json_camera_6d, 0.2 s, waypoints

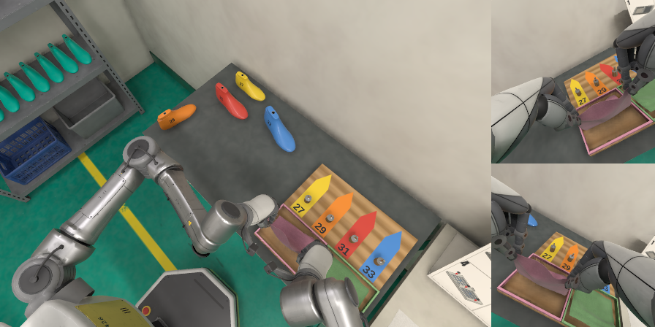R 166 259 747, -7 30 95, 71 -65 25, 0, tips 17 43 136, 19 56 136, 7 49 68, -11 47 60. L 71 176 792, 18 52 84, -71 65 -26, 0, tips 17 -43 135, 18 -56 136, 7 -48 68, -11 -47 60. Base. Camera 978, -7 -40 -91
{"right": {"position": [0.166, 0.259, 0.747], "rotation": [-0.699, -0.695, 0.169, 0.712, -0.655, 0.254], "gripper": 0.000, "thumb": [0.017, 0.043, 0.136], "index": [0.019, 0.056, 0.136], "middle": [0.007, 0.049, 0.068], "ring": [-0.011, 0.047, 0.060]}, "left": {"position": [0.071, 0.176, 0.792], "rotation": [0.677, 0.553, -0.485, -0.714, 0.652, -0.255], "gripper": 0.000, "thumb": [0.017, -0.043, 0.135], "index": [0.018, -0.056, 0.136], "middle": [0.007, -0.048, 0.068], "ring": [-0.011, -0.047, 0.060]}, "base": [0.000, 0.000, 0.000]}

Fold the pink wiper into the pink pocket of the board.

{"right": {"position": [0.156, 0.271, 0.754], "rotation": [-0.703, -0.690, 0.171, 0.709, -0.663, 0.240], "gripper": 0.000, "thumb": [0.020, 0.068, 0.126], "index": [0.021, 0.033, 0.126], "middle": [0.007, 0.048, 0.068], "ring": [-0.011, 0.047, 0.060]}, "left": {"position": [0.062, 0.189, 0.799], "rotation": [0.675, 0.559, -0.482, -0.715, 0.657, -0.239], "gripper": 0.000, "thumb": [0.020, -0.067, 0.126], "index": [0.022, -0.033, 0.126], "middle": [0.007, -0.048, 0.068], "ring": [-0.011, -0.047, 0.060]}, "base": [0.000, 0.000, 0.000]}
